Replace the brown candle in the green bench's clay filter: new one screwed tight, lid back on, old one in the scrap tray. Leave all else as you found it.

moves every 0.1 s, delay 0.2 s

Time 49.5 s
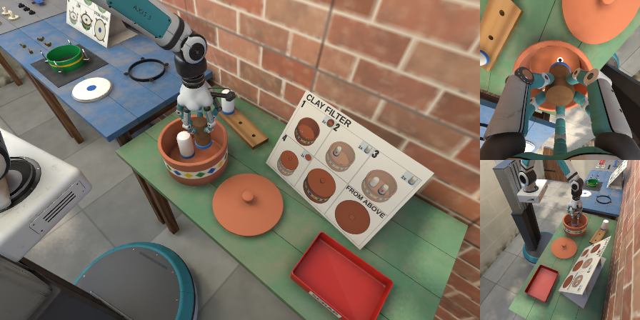C550 R470641403500600500409500459045t500470646i528491646m518525645r482526646l470491647e411510356

hold
hold
R500499499
R500498499
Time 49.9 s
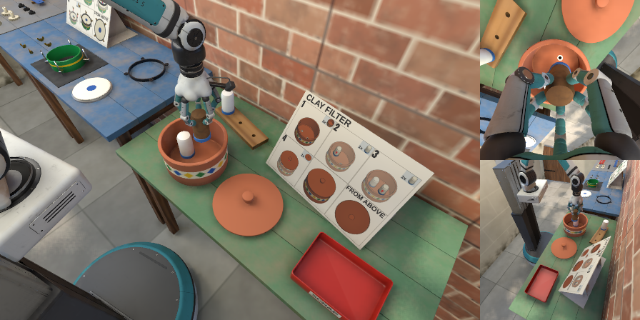C550 R470635403500600500409500459045t500470646i528491646m518525645r482526646l470491647e408508354

hold
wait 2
R500499498
Rt500525487m480478484
R500499499
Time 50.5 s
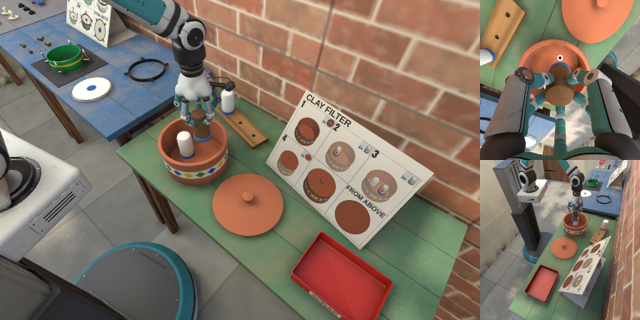C550 R470635403500600500409500459045t500470646i528491646m518525645r482526646l470491647e408508354

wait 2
R506498492498501498500
R515498485496502497500
R524498475494502495500
R531499467492501493500
